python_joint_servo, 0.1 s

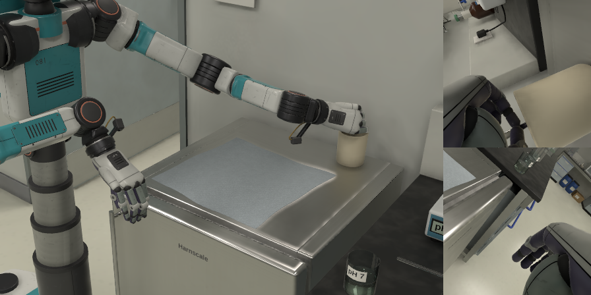R joints 70 50 -85 133 -146 86 -97, 440 -115 64, 0 0 -100, 100 0 0, 52, tips 15 14 122, 21 81 123, 4 81 123, -12 82 120, -28 83 106. L joints 52 40 -44 69 -15 -70 3, 674 515 108, -2 93 -36, -100 -2 0, 0, tips 17 -40 104, 20 -53 103, 7 -33 73, -8 -29 66, -17 -31 58. Torso joints 411. Camera 1245 -868 758, -53 72 -45, 80 60 1
right.servo_j([1.227, 0.873, -1.490, 2.317, -2.551, 1.493, -1.685])
right.gripper.move(0.052)
right.move_thumb(0.015, 0.014, 0.122)
right.move_index(0.021, 0.081, 0.123)
right.move_middle(0.004, 0.081, 0.123)
right.move_ring(-0.012, 0.082, 0.120)
right.move_little(-0.028, 0.083, 0.106)
left.servo_j([0.907, 0.696, -0.768, 1.208, -0.265, -1.220, 0.058])
left.gripper.move(0.000)
left.move_thumb(0.017, -0.040, 0.104)
left.move_index(0.020, -0.053, 0.103)
left.move_middle(0.007, -0.033, 0.073)
left.move_ring(-0.008, -0.029, 0.066)
left.move_little(-0.017, -0.031, 0.058)
torso.move(0.411)

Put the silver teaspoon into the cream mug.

right.move_thumb(0.015, 0.015, 0.122)
right.move_middle(0.004, 0.082, 0.122)
right.move_little(-0.027, 0.083, 0.106)
left.servo_j([0.902, 0.693, -0.769, 1.203, -0.270, -1.215, 0.066])
left.move_thumb(0.018, -0.045, 0.100)
left.move_index(0.020, -0.050, 0.102)
left.move_ring(-0.008, -0.030, 0.065)
left.move_little(-0.016, -0.031, 0.060)
